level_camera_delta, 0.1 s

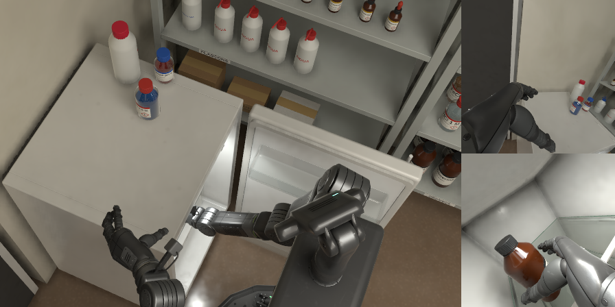R -179 1832 763, -92 33 -20, -21 0 98, 96, tips 15 -11 123, 21 102 125, 4 104 125, -12 105 122, -28 103 103. L -137 1275 498, 14 62 77, 93 19 -32, 96, tips 15 12 123, 21 -106 124, 4 -106 125, -13 -107 122, -28 -104 102. Camera 2445, 4 88 47, 100 -5 0

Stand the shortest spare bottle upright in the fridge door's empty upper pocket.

R533499508500500500500t500499500i500502499m500501500r500500500l500501500 L500500500500500500500
